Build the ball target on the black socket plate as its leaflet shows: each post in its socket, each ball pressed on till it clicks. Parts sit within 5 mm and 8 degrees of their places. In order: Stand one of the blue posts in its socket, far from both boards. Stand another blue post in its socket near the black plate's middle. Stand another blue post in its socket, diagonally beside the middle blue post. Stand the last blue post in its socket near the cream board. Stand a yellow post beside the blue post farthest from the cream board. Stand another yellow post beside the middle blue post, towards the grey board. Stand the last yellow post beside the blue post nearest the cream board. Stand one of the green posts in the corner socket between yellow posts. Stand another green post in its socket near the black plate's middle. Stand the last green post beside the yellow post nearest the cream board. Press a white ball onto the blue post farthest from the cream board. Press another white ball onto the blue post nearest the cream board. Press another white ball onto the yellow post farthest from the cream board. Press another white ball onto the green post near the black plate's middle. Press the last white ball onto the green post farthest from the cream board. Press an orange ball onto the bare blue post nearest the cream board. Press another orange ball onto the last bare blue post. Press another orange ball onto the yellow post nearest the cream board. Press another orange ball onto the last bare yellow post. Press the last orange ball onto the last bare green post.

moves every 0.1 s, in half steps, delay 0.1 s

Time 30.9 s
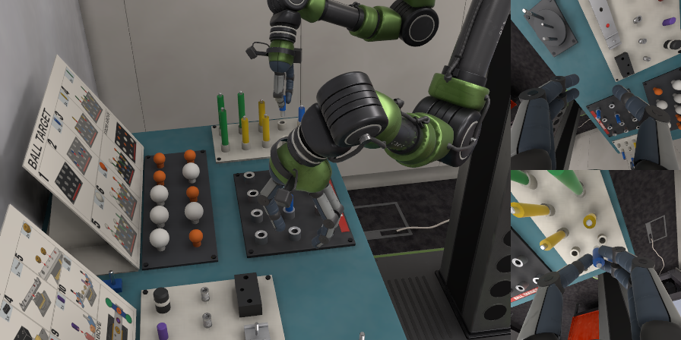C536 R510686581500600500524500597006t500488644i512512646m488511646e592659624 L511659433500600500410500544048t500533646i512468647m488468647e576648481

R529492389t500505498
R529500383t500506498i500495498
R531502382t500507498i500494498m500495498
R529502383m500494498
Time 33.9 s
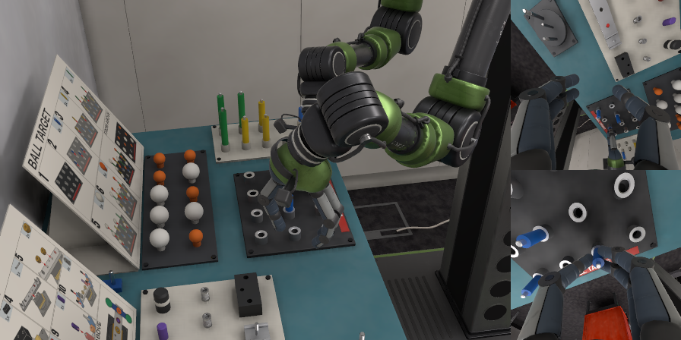C536 R524698518500600500524500597005t500489645i512512646m488510646e578656605 L511659433500600500410500544048t500533646i512468647m488468647e576648481

R500500503t500499500i500500501m500499500
R500498503t500498500i500502500m500501500
R500494503t500497500i500503500m500503500
R500478503t500496500i500504500m500504500
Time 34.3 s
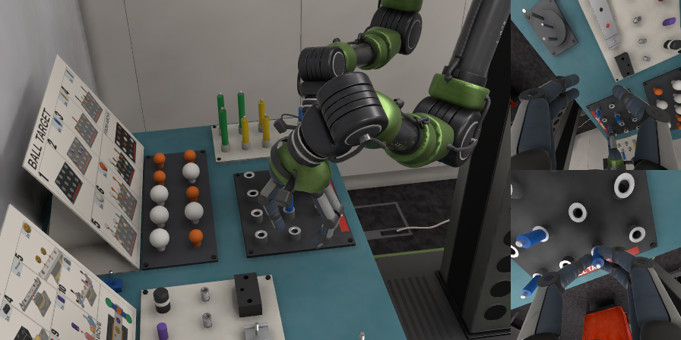C536 R524698518500600500523500597007t500487645i512513647m488511646e578656605 L511659433500600500410500544048t500533646i512468647m488468647e576648481

R501458507t500492500i500508500m500510500
R501438530
R502434559t500494500
R498450593
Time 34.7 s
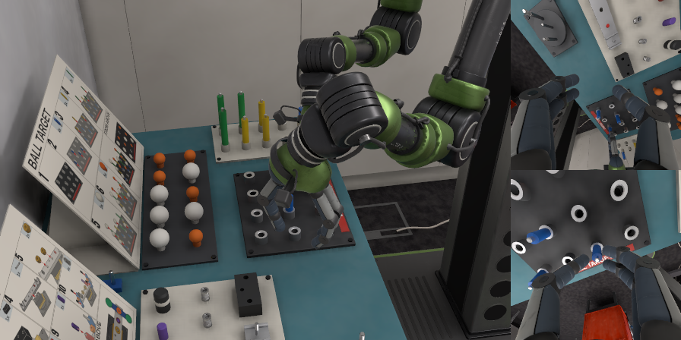C536 R524692519500600500523500597022t500480645i512519646m488519646e578656605 L511659433500600500410500544048t500533646i512468647m488468647e576648481

R496474615
R496492629
R496498631
R496498631
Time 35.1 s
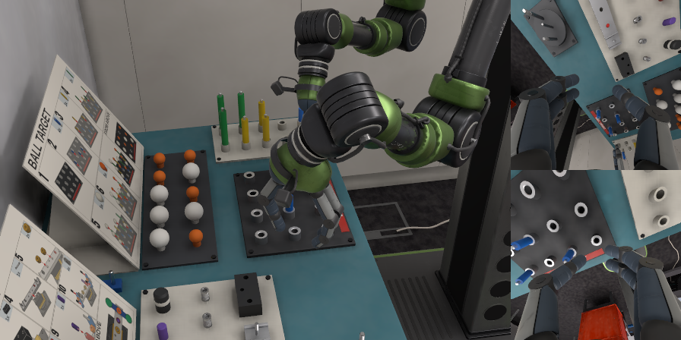C536 R523686538500600499524501597027t500477645i512521646m488521646e584658615 L511659433500600500410500544048t500533646i512468647m488468647e576648481

R497498630
R497498630
R497498630
R496500631
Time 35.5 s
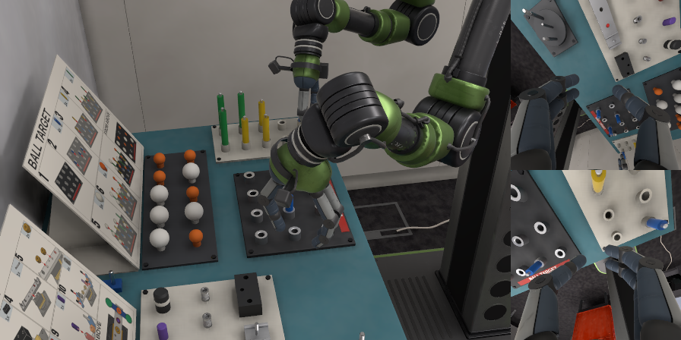C536 R522686561500600499524501597027t500477645i512521646m488521646e594659625 L511659433500600500410500544048t500533646i512468647m488468647e576648481

R496506626
R497530598
R497556566
R499566534
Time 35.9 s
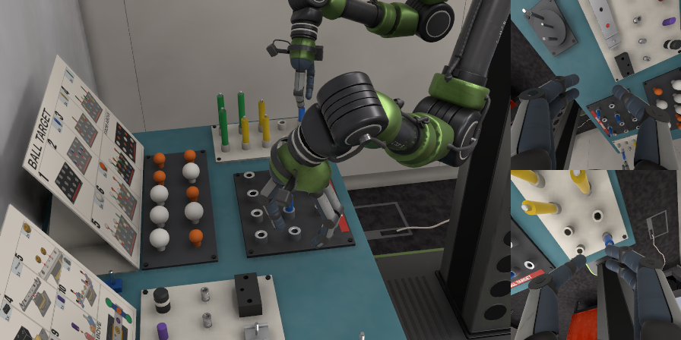C536 R521687583500600499524501597027t500477645i512521646m488521646e603658628 L511659433500600500410500544048t500533646i512468647m488468647e576648481

R500556514
R501534504
hold
hold
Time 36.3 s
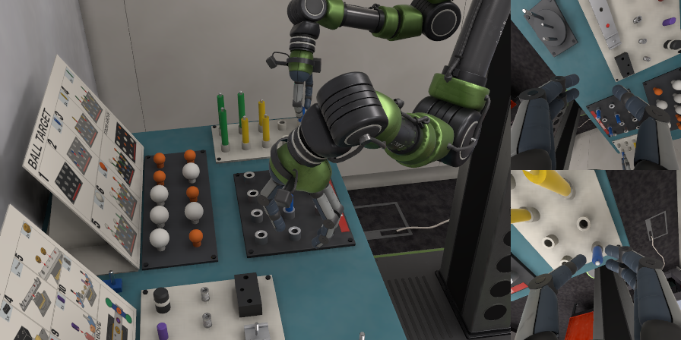C536 R521697587500600500523500597027t500477645i512521646m488521646e606658628 L511659433500600500410500544048t500533646i512468647m488468647e576648481

hold
R503500500t500503500i500496500m500497500
R501502499t500510500i500489500m500489500
Rt500510500
R501502501t500501500i500498500m500499500
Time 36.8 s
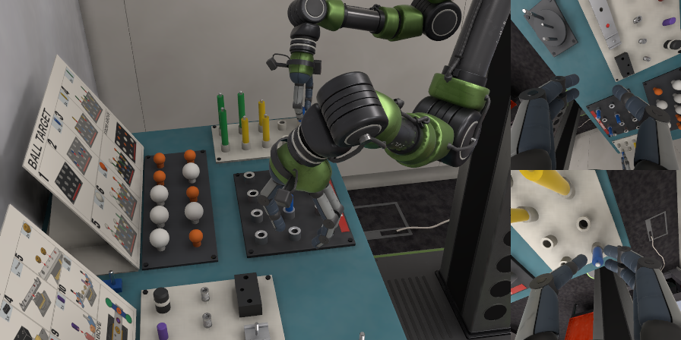C536 R521698587500600500523500597021t500480645i512518647m488519646e607658628 L511659433500600500410500544048t500533646i512468647m488468647e576648481

R501502501t500505498i500495498m500496498
Rt500499500i500499500m500499500
Rt500504499i500496499m500496499
R501498501t500506499i500495499m500495499
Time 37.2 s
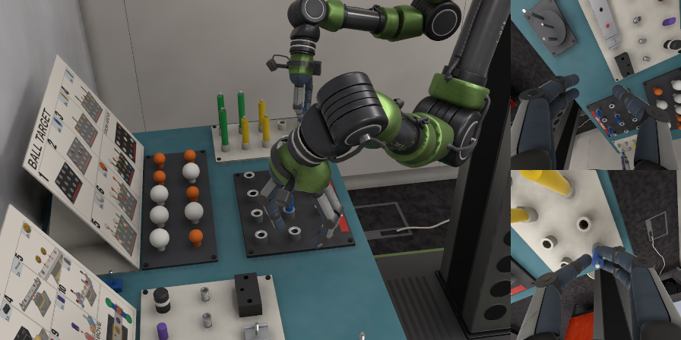C536 R521698586500600500524500597009t500486644i512512646m488513646e607658628 L511659433500600500410500544048t500533646i512468647m488468647e576648481

R501492501t500508497i500493498m500493498
R501484501
R501468501m500493498
R501454499m500494498
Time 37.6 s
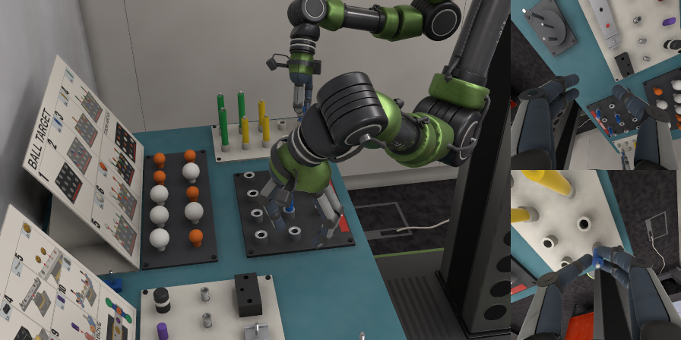C536 R521697586500600500524500597006t500488644i512510646m488511646e606658628 L511659433500600500410500544048t500533646i512468647m488468647e576648481

R503436477t500507498
R502430451
R503448417
R504474391
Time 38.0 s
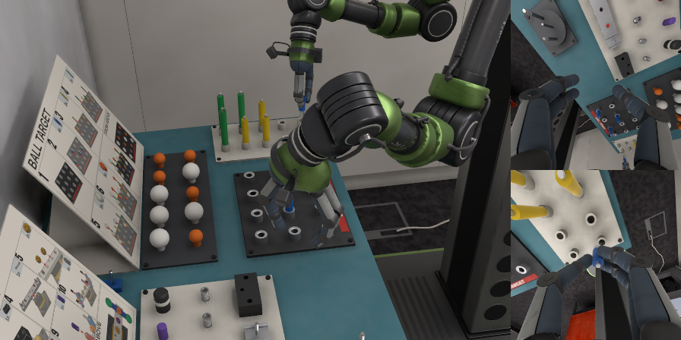C536 R521688583500600500524500597005t500488644i512510646m488511646e603658628 L511659433500600500410500544048t500533646i512468647m488468647e576648481

R505494376
R505502370
R505504370
R505506373
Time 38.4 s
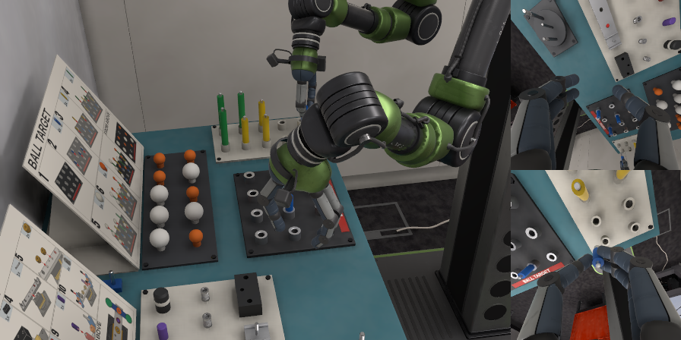C536 R521685562500600501524499597005t500488644i512510646m488511646e592659624 L511659433500600500410500544048t500533646i512468647m488468647e576648481

R505514381
R505524395
R503536431
R502540468
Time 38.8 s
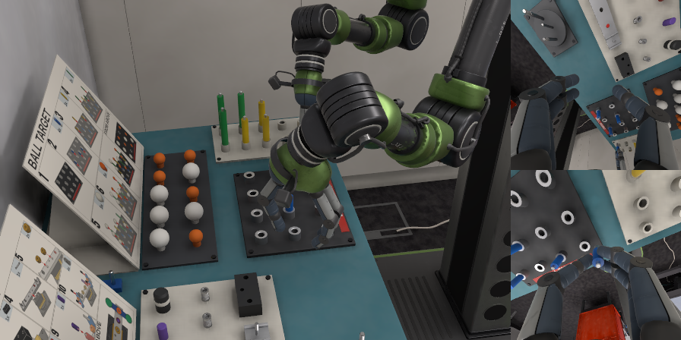C536 R522687540500600501523499597005t500488644i512510646m488511646e584658615 L511659433500600500410500544048t500533646i512468647m488468647e576648481

R502530493
hold
hold
hold
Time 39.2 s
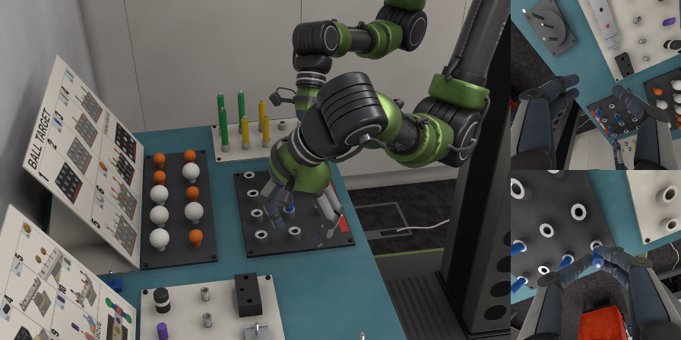C536 R522693535500600500524500597005t500488644i512510646m488511646e583658614 L511659433500600500410500544048t500533646i512468647m488468647e576648481

hold
R500502503
R499506501
R499512501
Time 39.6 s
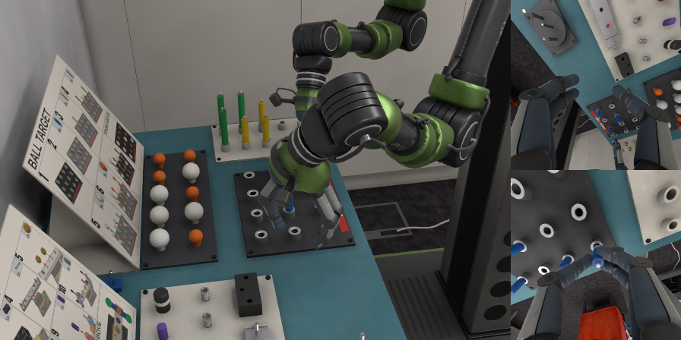C536 R522693535500600500523500597005t500488644i512510646m488511646e583658614 L511659433500600500410500544048t500533646i512468647m488468647e576648481

R501516501
R501522501
R501522501
R501518501
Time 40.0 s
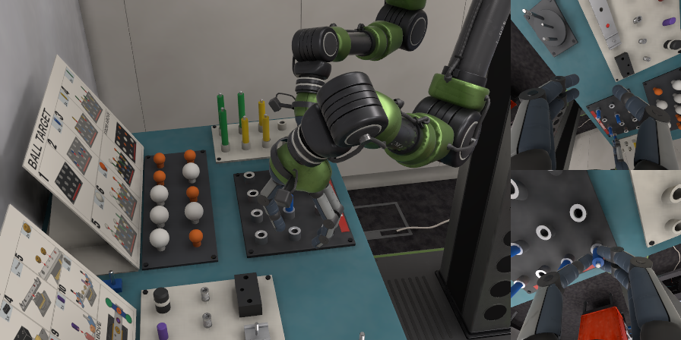C536 R522696535500600500524500597005t500488644i512510646m488511646e583658615 L511659433500600500410500544048t500533646i512468647m488468647e576648481

R501512501
hold
hold
hold
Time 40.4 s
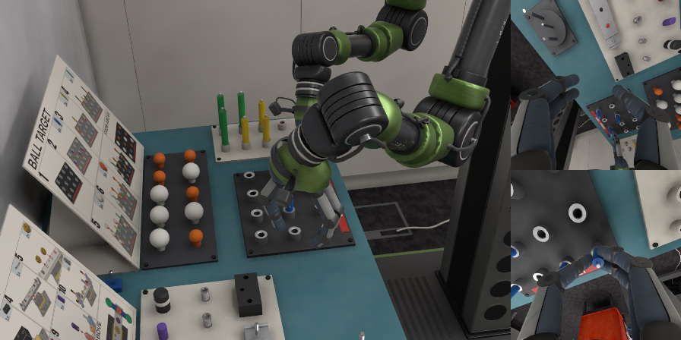C536 R522698535500600500523500597005t500488644i512510646m488511646e583658615 L511659433500600500410500544048t500533646i512468647m488468647e576648481

Rt500503499i500497499m500497499
Rt500501500i500500501m500499500
R501500501t500498500i500502500m500502500
R501496501t500497500i500503500m500503500
R503480503t500496500i500504500m500504500
R500464506t500492500i500510500m500508500
R488448522
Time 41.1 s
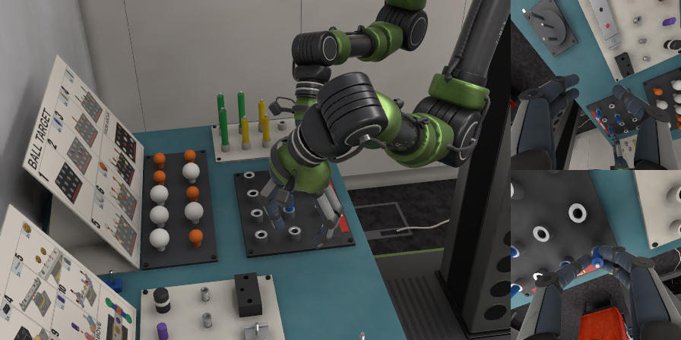C536 R522697535500600500523500597011t500485645i512513647m488514646e583658615 L511659433500600500410500544048t500533646i512468647m488468647e576648481

R472440543t500495501i500506500
R453446567
R442458584t500499501
R436468592t500499500m500501500
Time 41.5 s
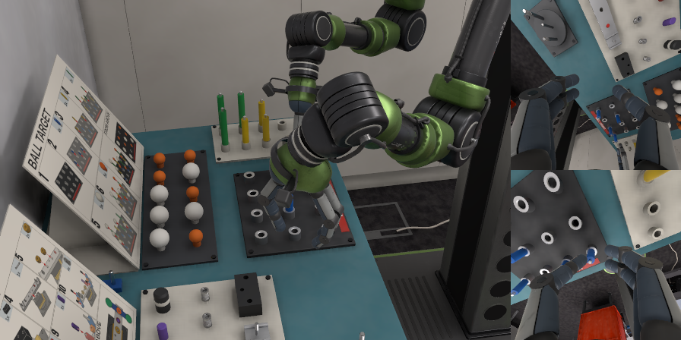C536 R517688541500600499524501597025t500478645i512521647m488520646e582658615 L511659433500600500410500544048t500533646i512468647m488468647e576648481

R435472593
R435476593
R437484591
R455516568
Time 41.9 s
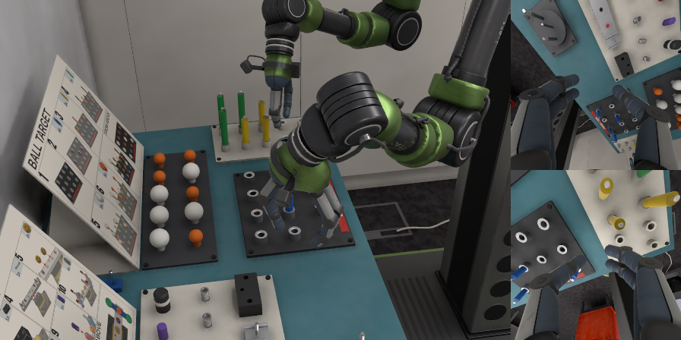C536 R505683557500600499524501597027t500477645i512521647m488521646e579658616 L511659433500600500410500544048t500533646i512468647m488468647e576648481

R474546542
R491558520
R498548507
R503528503
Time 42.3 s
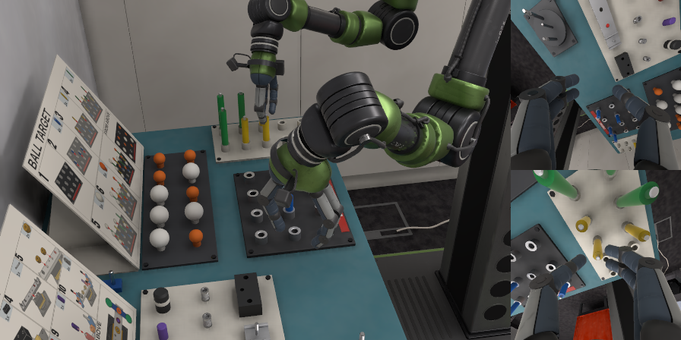C536 R499688566500600500523500597027t500477645i512521647m488521646e578658618 L511659433500600500410500544048t500533646i512468647m488468647e576648481

hold
R501502501
hold
hold
Rt500508500i500491500m500492500
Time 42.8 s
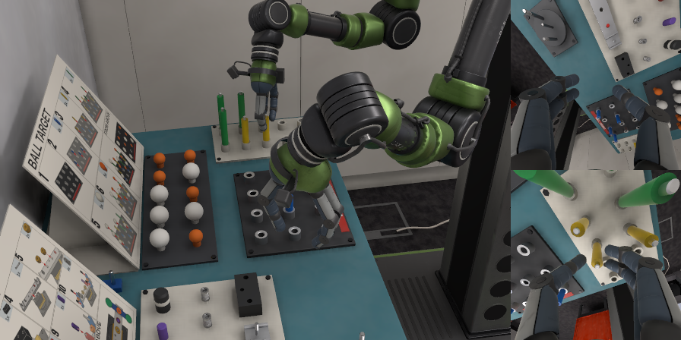C536 R499692566500600500523500597027t500477645i512521647m488521646e579658618 L511659433500600500410500544048t500533646i512468647m488468647e576648481

R500500500t500501500i500499500m500499500
R500502500t500505499i500496499m500497500
Rt500505500i500494500m500496500
R501502501t500504500i500495500
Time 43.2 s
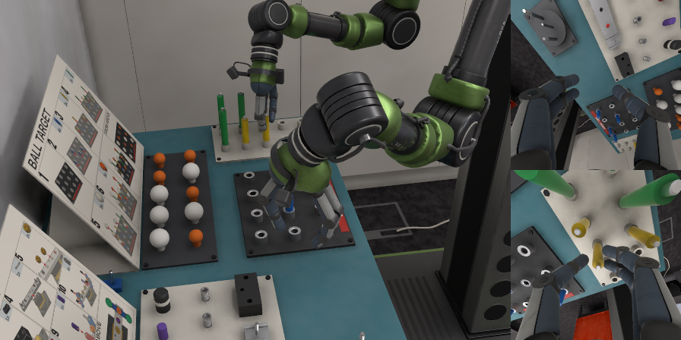C536 R499692566500600500524500597019t500482645i512517646m488518646e579658618 L511659433500600500410500544048t500533646i512468647m488468647e576648481

Rt500504500i500496500m500496500
Rt500504500i500497500m500495500
R503498503t500502499i500498499m500499499
R503492503t500505498i500495498m500496498
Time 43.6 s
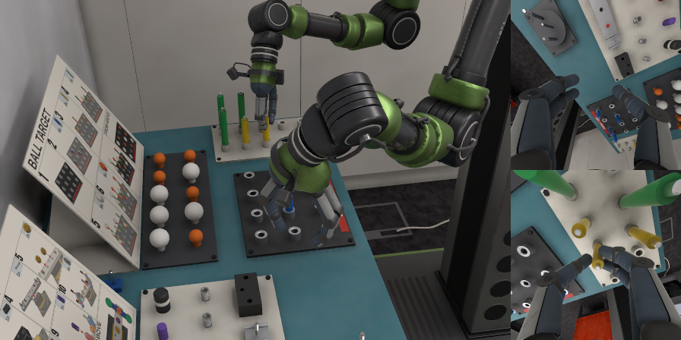C536 R499693566500600500524500597009t500487645i512512647m488513647e579658618 L511659433500600500410500544048t500533646i512468647m488468647e576648481

R501484501t500505497m500496498
R501468501t500505498
R501450499m500496499
R505426482
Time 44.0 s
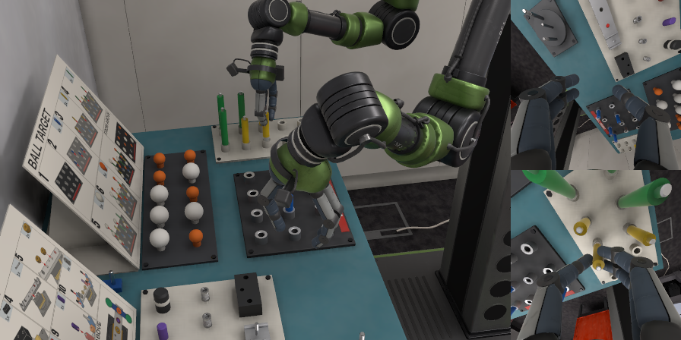C536 R499689566500600500524500597007t500488644i512511646m488513646e579658618 L511659433500600500410500544048t500533646i512468647m488468647e576648481

R509412461
R513426427
R519454399
R522478379
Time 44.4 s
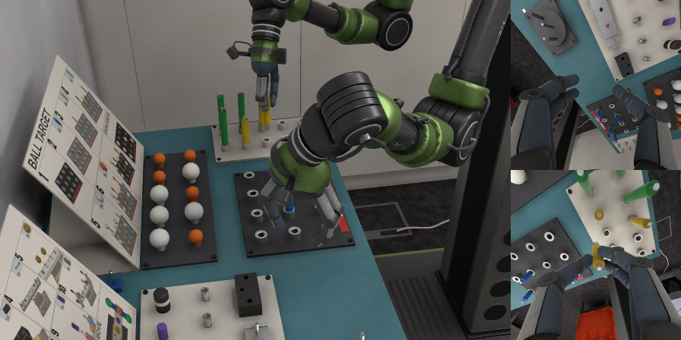C536 R500676557500600500524500597007t500488644i512511646m488513646e574657614 L511659433500600500410500544048t500533646i512468647m488468647e576648481

R524490372
R522496370t500505498i500496499m500495498
R522498370t500506498i500495499m500494498
R524496372i500494498
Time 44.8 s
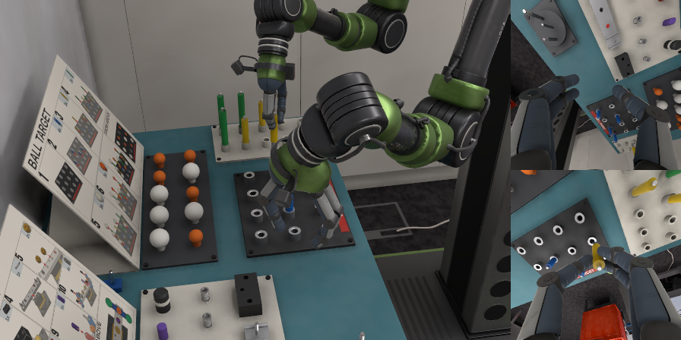C536 R504674534500600501524499597006t500488644i512510646m488513646e568654604 L511659433500600500410500544048t500533646i512468647m488468647e576648481

R524496372t500506498m500494498
R525496370t500507498m500494498
R522498370
R522500370
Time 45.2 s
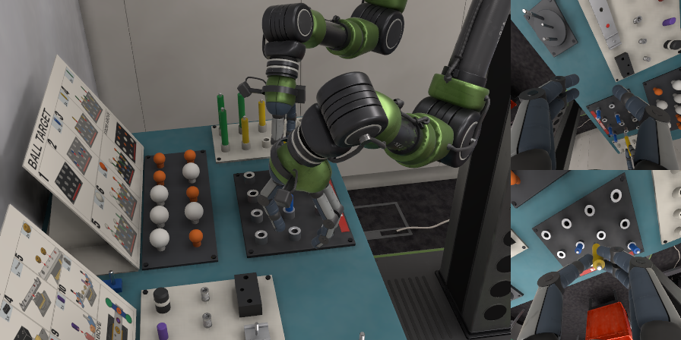C536 R508674510500600501523499597005t500489644i512510646m488512646e564649592 L511659433500600500410500544048t500533646i512468647m488468647e576648481

R522506376
R520532394
R516558418
R508566453
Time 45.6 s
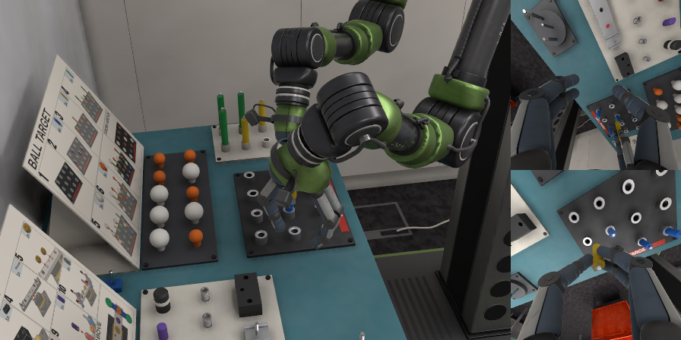C536 R511677489500600501523499597005t500489645i512510646m488512646e561641578 L511659432500600500410500544048t500533646i512468647m488468647e576648481

R503556480
R501534499
Rt500505498i500496498
Rt500503499i500497499m500496499
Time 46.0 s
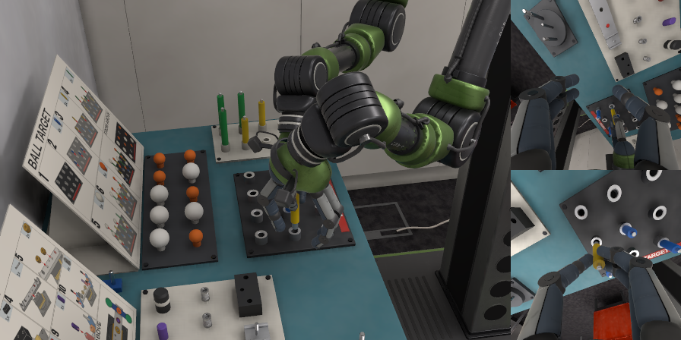C536 R512687484500600500524500597005t500489645i512510646m488512646e561639574 L511659433500600500410500544048t500533646i512468647m488468647e576648481

hold
hold
R500502503t500504498
R500506503
R500512503
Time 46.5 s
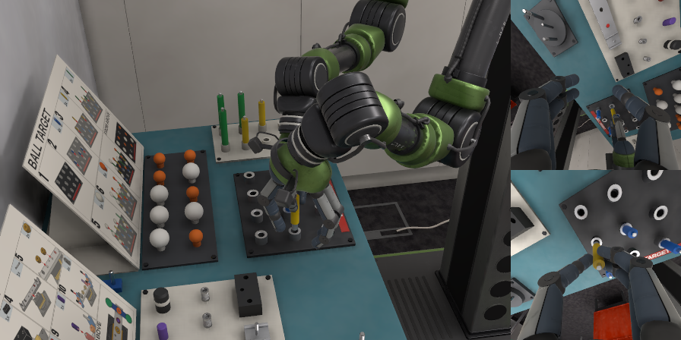C536 R512687484500600500523500597006t500488645i512510646m488512646e561639575 L511659433500600500410500544048t500533646i512468647m488468647e576648481

R500516503
R501520501
R503522500
R504518499
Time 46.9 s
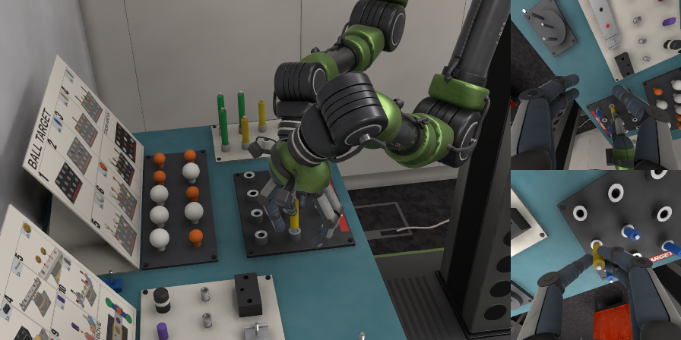C536 R511690484500600500523500597006t500488644i512510646m488512646e561639575 L511659433500600500410500544048t500533646i512468647m488468647e576648481

R503512500
hold
hold
Ri500496499m500495498
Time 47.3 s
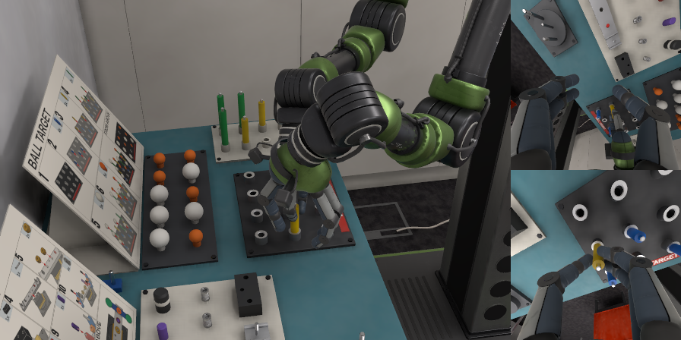C536 R512692484500600500523500597006t500488644i512510646m488512646e561639575 L511659433500600500410500544048t500533646i512468647m488468647e576648481

Rt500506498i500495498m500494497
R501502501
Rt500507497
hold
Rt500505498i500496499m500495499
R503500503t500501500i500499500m500498500
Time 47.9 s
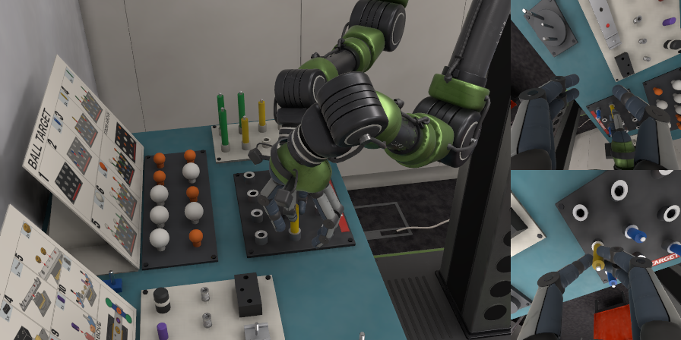C536 R512693483500600500524500597005t500489644i512510646m488512645e561639575 L511659433500600500410500544048t500533646i512468647m488468647e576648481

R503498503t500499500i500501500m500501500
Rt500497500i500502500m500502500
R503494503t500496500i500503500m500503500
R501478504t500496500i500504500m500504500
R500458506t500493501i500510500m500508500
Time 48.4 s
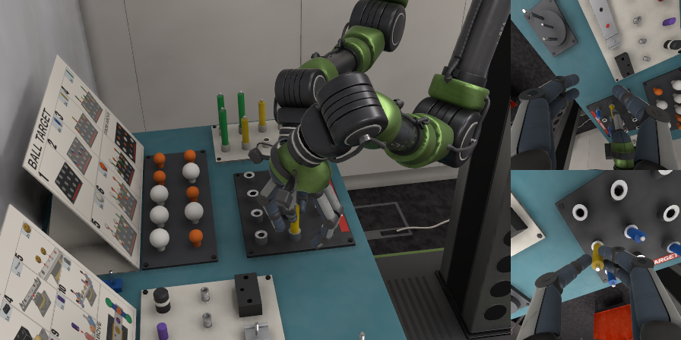C536 R512692483500600500523500597011t500485644i512512646m488515646e561639575 L511659433500600500410500544048t500533646i512468647m488468647e576648481

R495434521i500508500m500506500
R491422539t500495501
R480436572500502500500
R471460597501504499500t500498500
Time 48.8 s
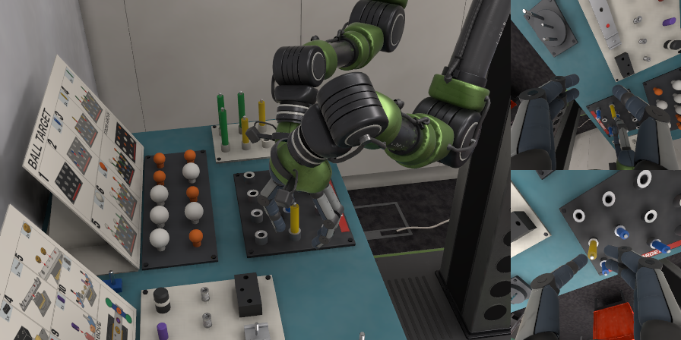C536 R510681488500600499524501597025t500479645i512520646m488521646e561640576 L511659433500600500410500544048t500533646i512468647m488468647e576648481

R467486615501506499500
R466496621
R465502622500504500500i500501500
R466502621503504500500
